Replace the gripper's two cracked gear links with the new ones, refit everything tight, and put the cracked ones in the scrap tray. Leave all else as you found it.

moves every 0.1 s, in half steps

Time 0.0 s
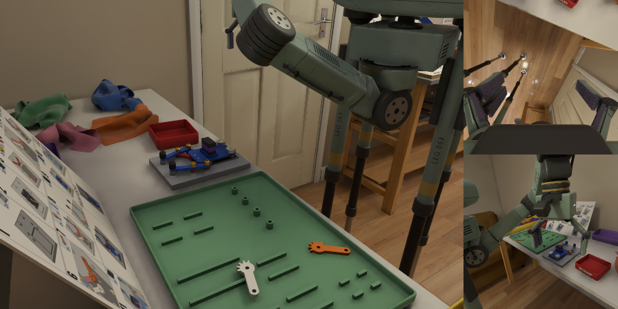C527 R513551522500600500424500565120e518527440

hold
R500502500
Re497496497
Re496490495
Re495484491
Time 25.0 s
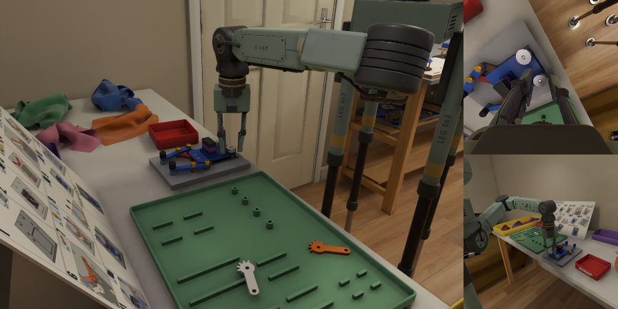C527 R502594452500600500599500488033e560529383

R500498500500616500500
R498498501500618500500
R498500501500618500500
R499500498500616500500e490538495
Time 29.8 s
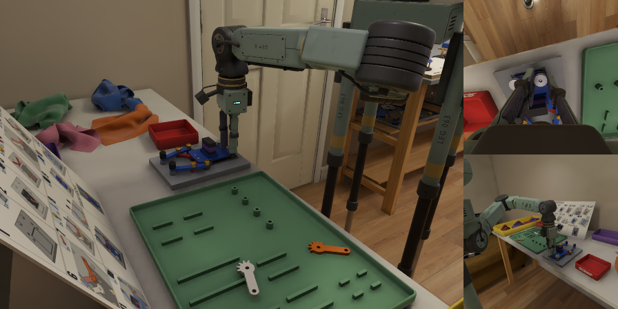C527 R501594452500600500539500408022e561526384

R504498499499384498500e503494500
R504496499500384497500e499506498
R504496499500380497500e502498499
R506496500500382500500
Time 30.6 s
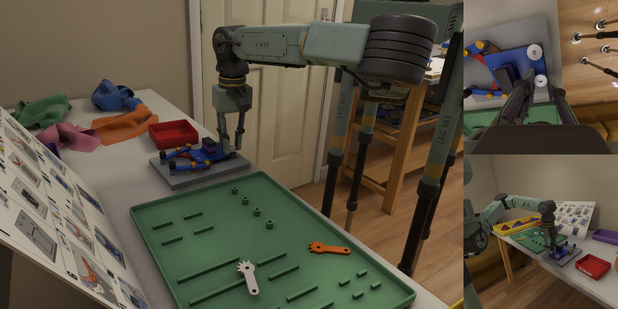C527 R501594452500600500593500537022e561524385

hold
hold
R500500500500500500500
hold
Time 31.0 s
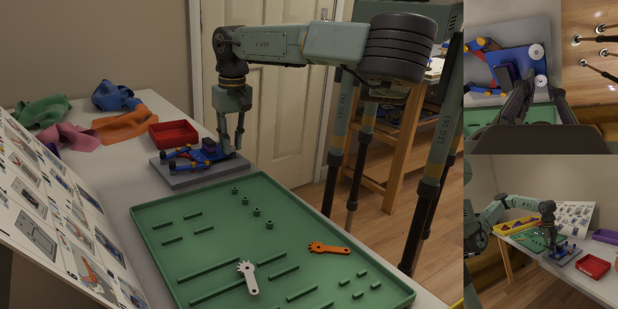C527 R501594452500600500592500540022e561524385

hold
hold
R501500502500548500515
R501500502500594500511
R501498502500614500500
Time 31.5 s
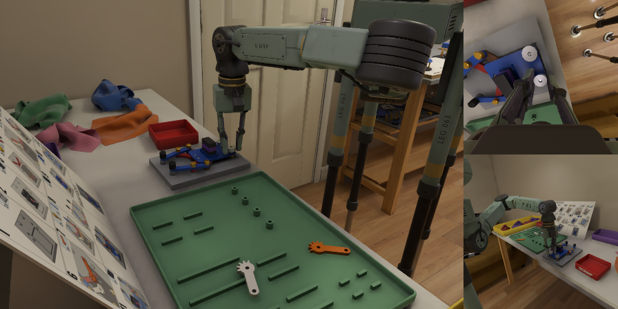C527 R501594452500600500600500508026e561527384

R503498500500616500500e491544489
R500500500500620500500
R500502500500618500500
R500500500500616500500
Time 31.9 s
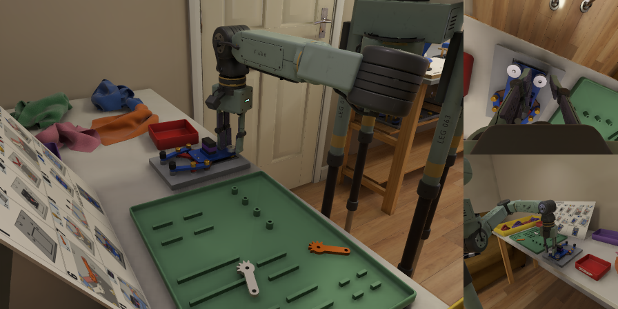C527 R502594452500600500573500431033e559536382

R501498502500614500500e490534498
R500500500500618500500
R499500498500616500500
R499500498500616500500
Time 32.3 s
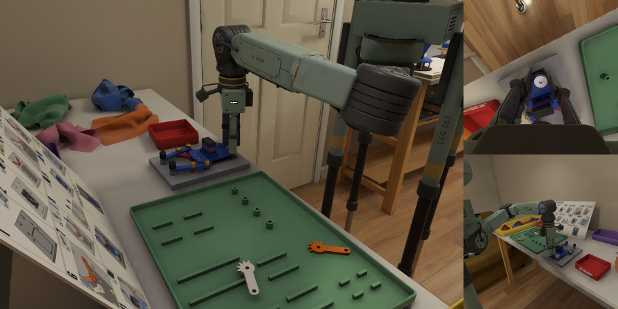C527 R502594452500600500499500400033e557542381

R500500500498618501500
R498502501500616500500e497504500
R500500500500616500500
R500500500500616500500
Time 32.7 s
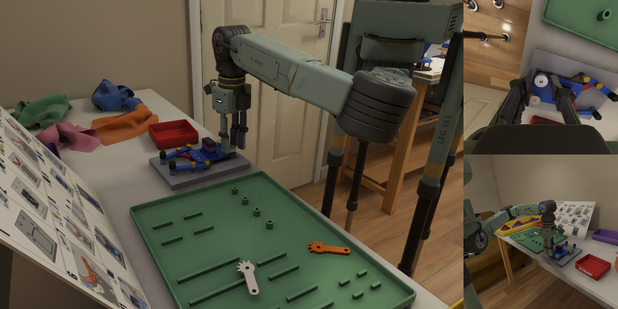C527 R502594452500600500425500434033e556545381

R500500500500616500500e500498500
R500500500500620500500e504486499
R500498500500618500500
R500500500500614500500e497510500
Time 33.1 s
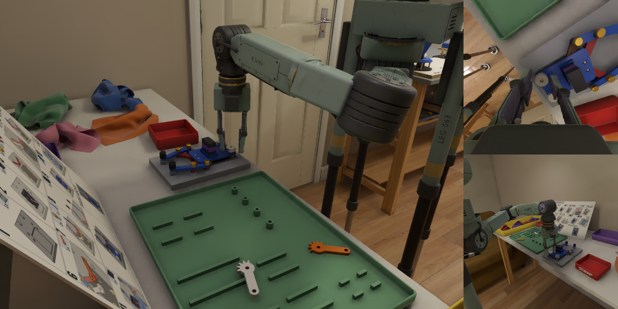C527 R502593452500600500401500512033e556545381

R497500500500616500500e501488502
R498500501500616500500
R501500502500616500500
R501502502500618500500e500508497
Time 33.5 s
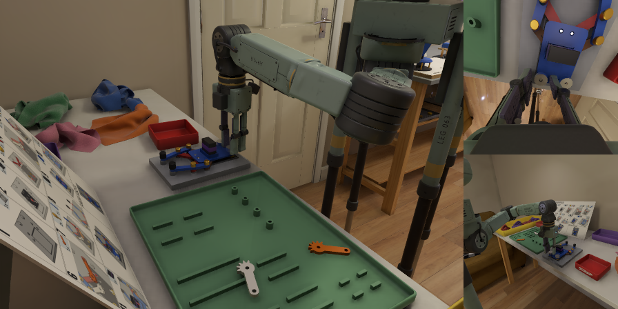C527 R501594452500600500441500581033e556546382

R502502499500618500500e506490498
R502500499500616500500
R502500499500600500485
R500500500500524500500
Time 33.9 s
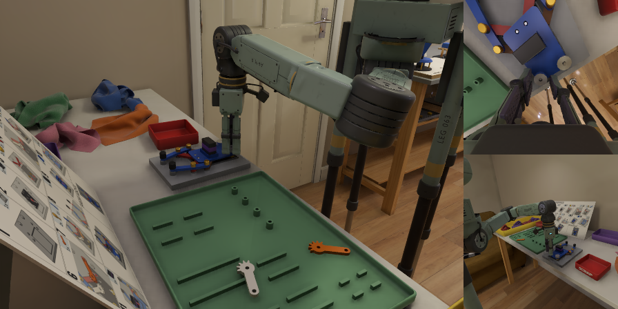C527 R502594452500600500517500599033e556547381

R498500501500440500500
R498498501500392500500
R500498500500384500500
R500498500500382500500
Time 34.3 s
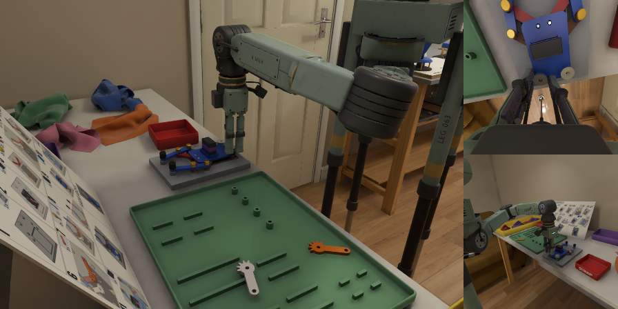C527 R501594452500600500460500592024e557542382

R500500500500382500500
R502500499500384500500
R502500499500384500492
R502500499500384500500
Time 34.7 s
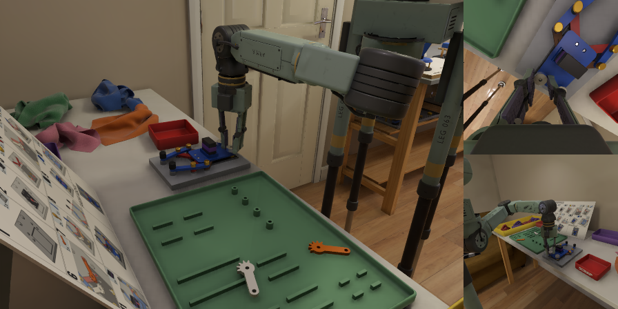C527 R501594453500600500405500531023e558535383

R503500497500384500500
R503500497500384500500
R503500497499386498500
R504500499500382497500e503488503
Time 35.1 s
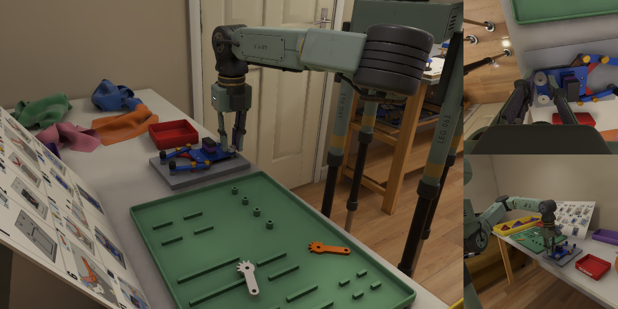C527 R501594452499600500413499452023e560527384

R506500498500382500500e504494502
R506500498500382500500e503504497
R504500499500382497500e500502500
R506500500500386497500e500498500
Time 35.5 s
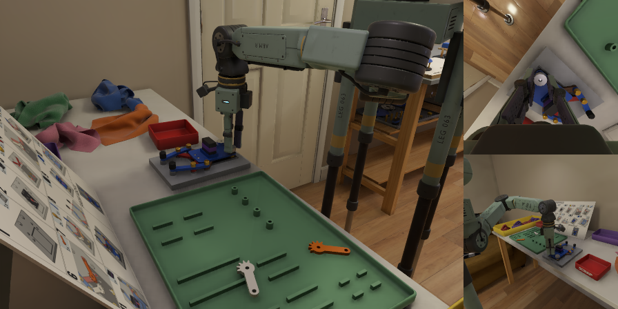C527 R501594452499600500478500402022e561527384

R506500500500384497504e499504498
R507500502502382499500
R505500503502384499500e499506498
R505500503500384500500e499506498
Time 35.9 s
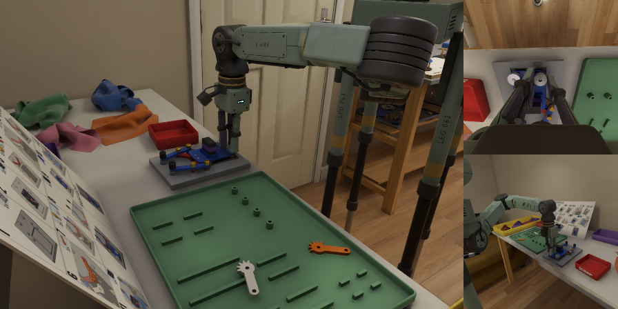C527 R501593452499600500558500418022e561526384

R504500502500384497500e495516497
R504500502502386499500e500502500
R504500502502384499500
R504500502500384500500
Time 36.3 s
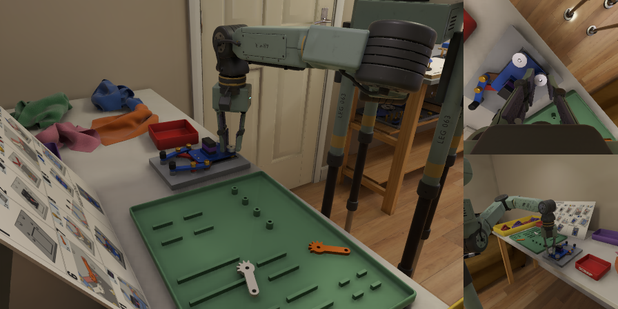C527 R501593452500600500599500488022e561525384

R503498503502392499500e508462515
R501494502502428499500
R501488502
R501488502500496500500e499504498
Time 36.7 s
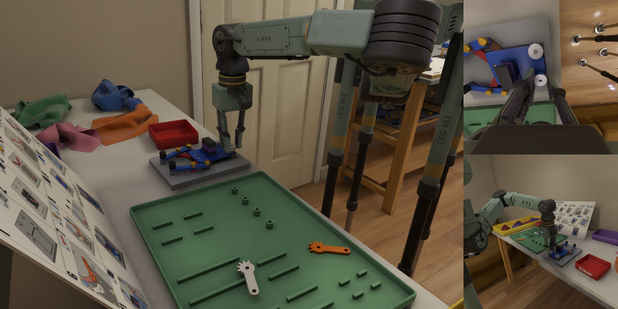C527 R501592452500600500592500539022e563520386

R500492500e495516494
R500496500e496514495
hold
hold
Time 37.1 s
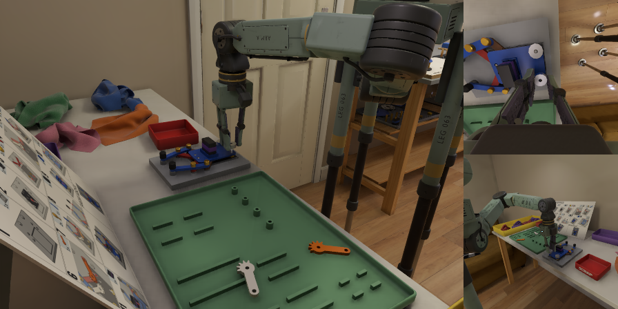C527 R501591452500600500592500539022e562522386

hold
hold
R502494496500506500500
R503488492500518500500
R508482479500548500500
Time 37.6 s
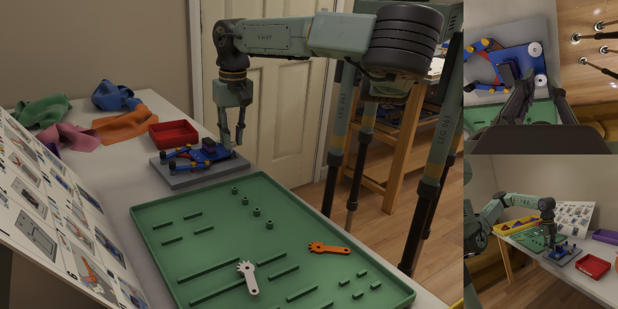C527 R502590451500600500594500533022e563522385

R512480465500576500500
R516486457500594500500e532544472
R519494454499604498500e529554472
R523500453499610498500
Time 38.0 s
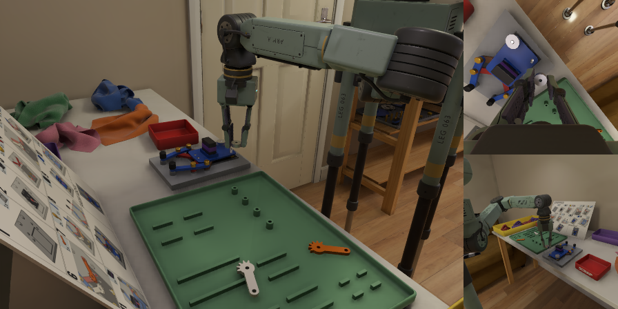C527 R505587443500600500596500471022e570530380

R523502453499608498500
R523502453500610500500
R521502455500610500500
R521502455500610500500e546516489
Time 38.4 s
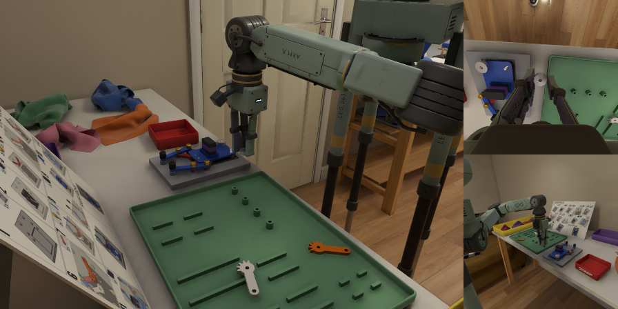C527 R510587434500600500548500412022e578540375

R521502455498610501500e550500493
R520508453498612501500e551496495
R520520453500610500500e544522493
R519536454499608498500e540538491
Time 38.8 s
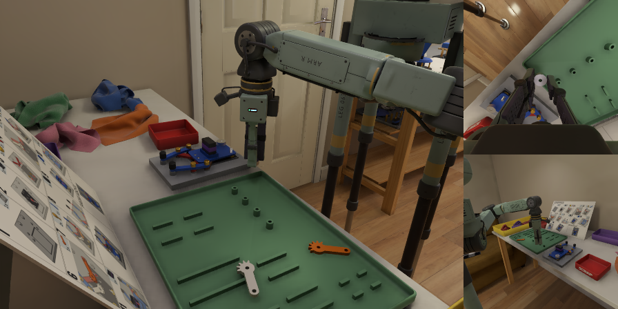C527 R514589424500600500471500404022e588542374

R518546457499600498500e543524494
R514548467500580500500e536516498
R510542478500554500500e523520499
R505530490500530500500e511520498
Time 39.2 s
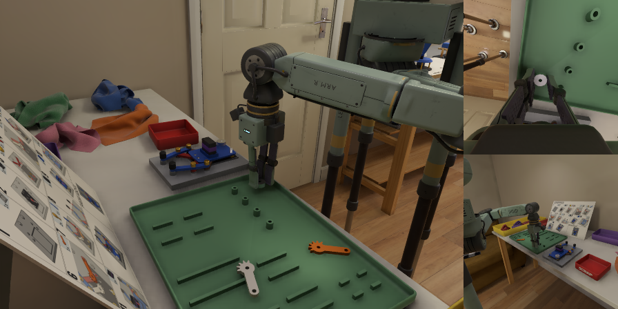C527 R517599417500600500424500435022e595548373

R502516496498510501515
R500506500500502500512
R500502500500500500500
hold
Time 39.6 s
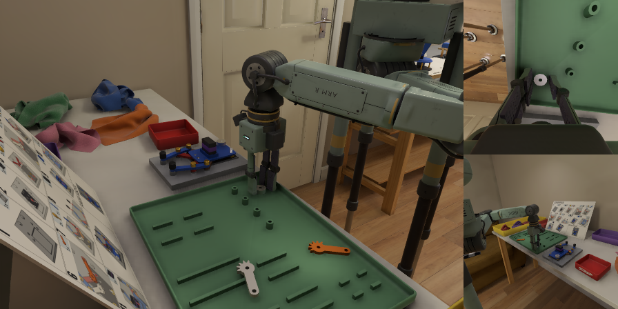C527 R517601416500600500421500439034e596549373

hold
hold
R500492500
R498482501500502500500
R495462507500514500500
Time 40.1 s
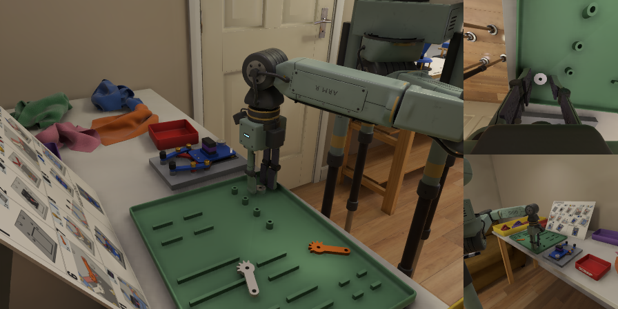C527 R517599417500600500420500439034e595548373

R492444518500532500503
R486432536500562500500e470442508
R481430551500590500500e455442510
R476442558500604500495e445450513
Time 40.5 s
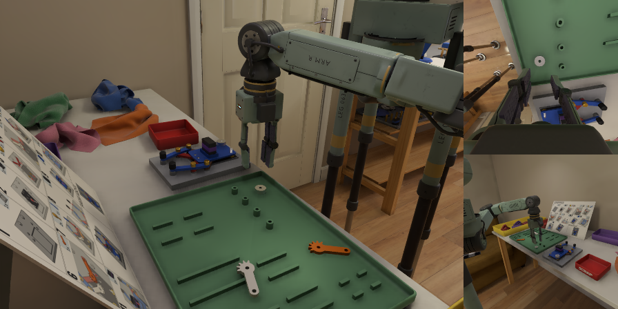C527 R514586423500600500403500477037e589539374

R473464558500606500500e440470513
R472484556500608500500e434494510
R472496556502608499500e440494510
R472502556502608499500e439490516
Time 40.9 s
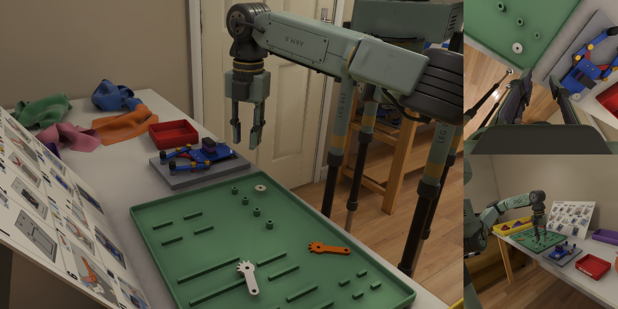C527 R509581435500600500414500552033e576535377

R472500559500608500500
R470500560501610502500e428516518
R471502558501608502500e438498523
R471504558500610500500e437496526
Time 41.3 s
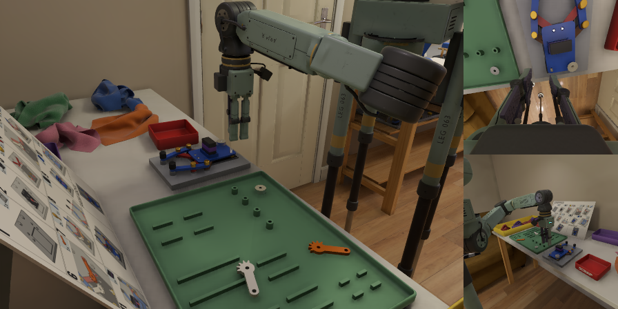C527 R503582447500600500475500597032e562535381

R471506558500610500500e433512527
R471514555500606500500
R472522553501602502500
R480528544501582502500
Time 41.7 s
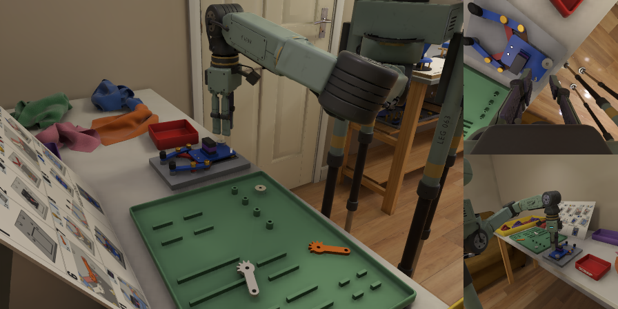C527 R497584459500600500550500587032e548540387

R487530530500560500500
R493524517500532500500
R498516507
hold
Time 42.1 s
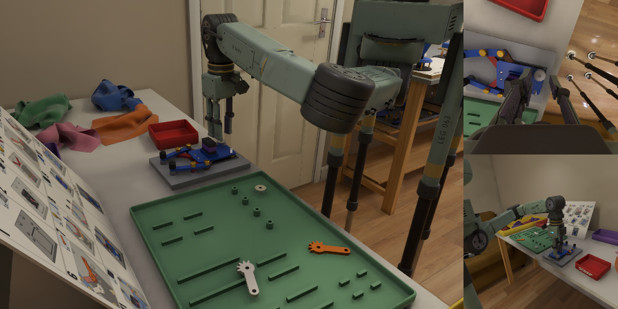C527 R495589463501600500572500569033e543544389

hold
hold
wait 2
R499506498500502500500
R499512498
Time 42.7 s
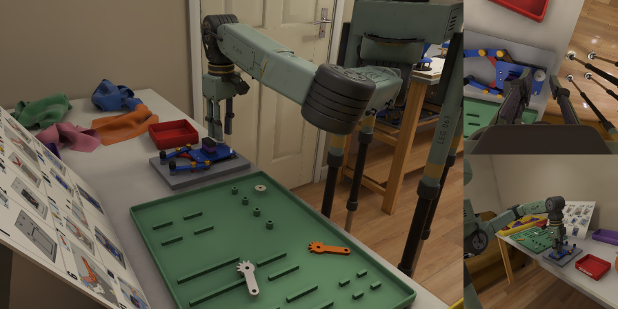C527 R495590463500600500572500569033e544544389

R499516498500502500500
R499516498500502500500
R499516498
R502516499
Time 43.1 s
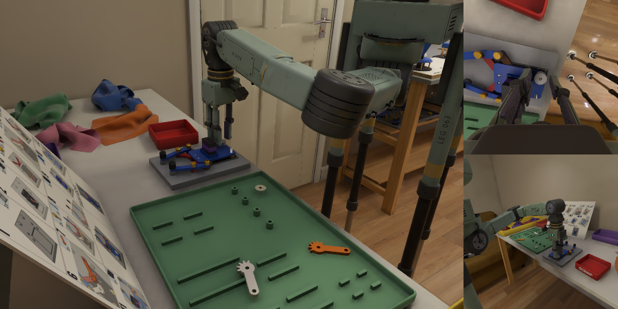C527 R495593463501600500573500568032e544546388

R503512500
R501508502
hold
hold
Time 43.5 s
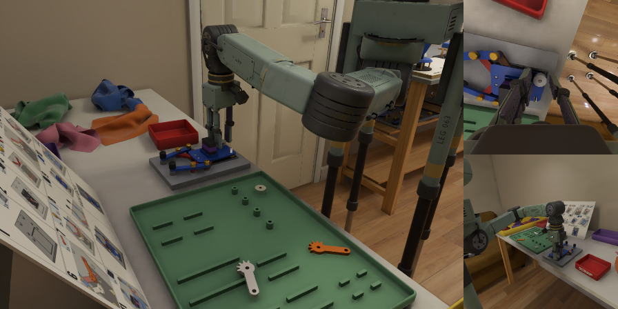C527 R495595463501600500573499568033e544547388

R500500500500500500482
hold
hold
hold
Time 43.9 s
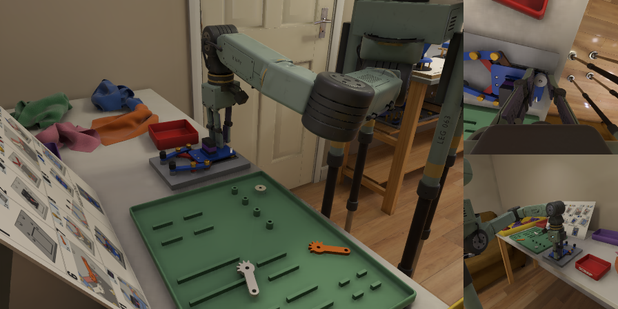C527 R495595463500600500573500568023e544547388

hold
hold
hold
R500500500500500500490
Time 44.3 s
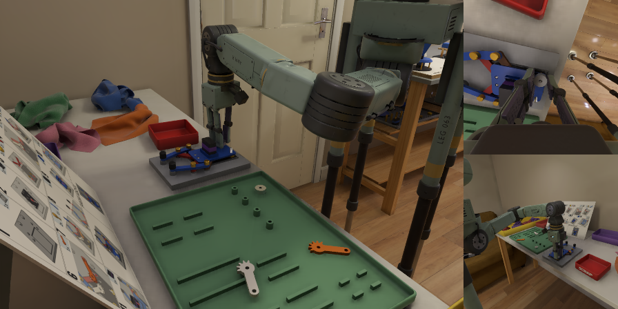C527 R495595463500600500573500568022e544547388

R500500500500494500500
R501500502500454500500
R501500502500410500500
R500498500500388500500
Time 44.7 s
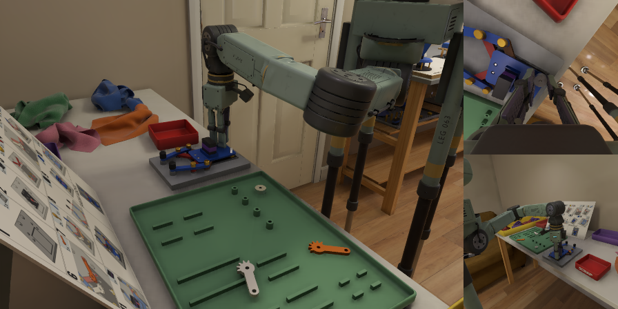C527 R495595463500600500539500592022e544545388

R500498500500382500500
R502498499500386500500
R502498499500384500500
R502498499500384500500
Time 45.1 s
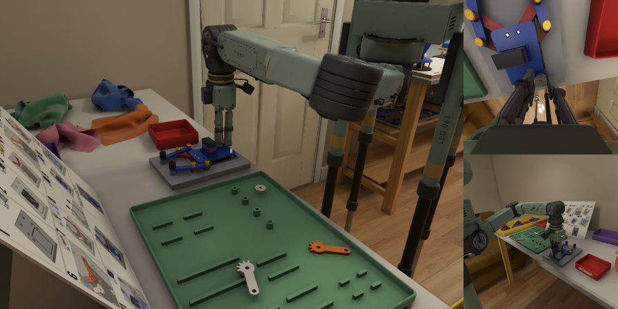C527 R495595463500600501459499591022e546539388

R502498499499382498500
R502498499499382498500
R502498499499382498500
R502498499500384500500
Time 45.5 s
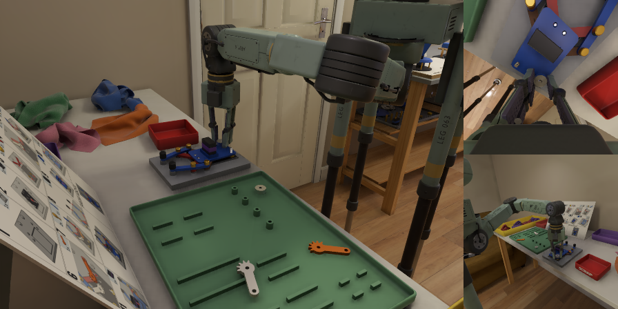C527 R495595463500600500404500529022e547532389

R502498499500384500500
R502498499499384498500e505474506
R502498499499384498500e500498500
R502498499500382500500
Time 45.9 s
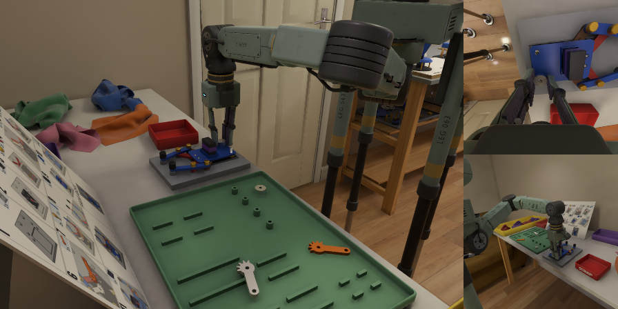C527 R495595463500600500414500449022e549527390

R500498497500384500500e500506497
R502498499500384500500e500504497
R502500499499384498500e500496500
R502498499500384500500e500502500
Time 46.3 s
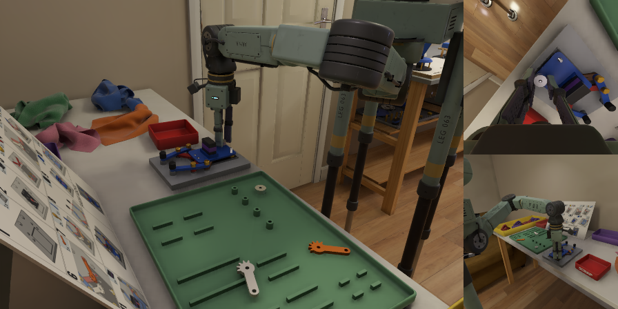C527 R495595463500600500481500402022e549527390

R502498499500384500500
R502498499500386500500e499506498
R502498499499382498500e499502498
R502498499499382498500e500494503
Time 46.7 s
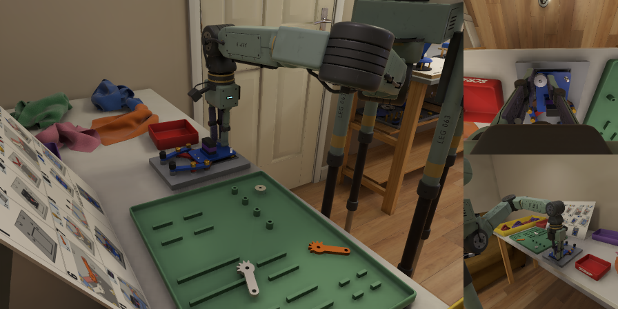C527 R495595463500600500560500420022e549528390

R502498499500382500500e500498503
R502498499500384500500e501496502
R502498499499384498500
R502500499499382498500e501482507
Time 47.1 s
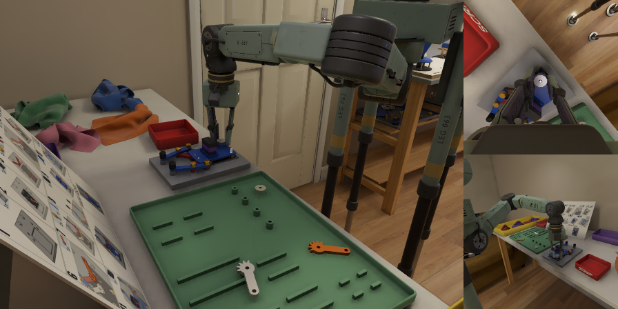C527 R495595463500600501600500490022e549525391

R500500500499392498500e498498501
R500498500499430498500
hold
R502498499
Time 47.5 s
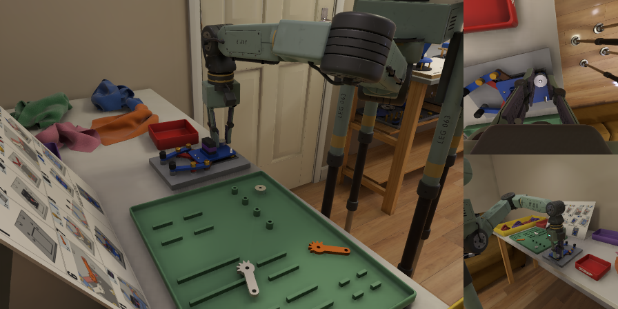C527 R495595463501600501595499531022e549525391

R502498499498500501500
hold
hold
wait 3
R502500499500548500514
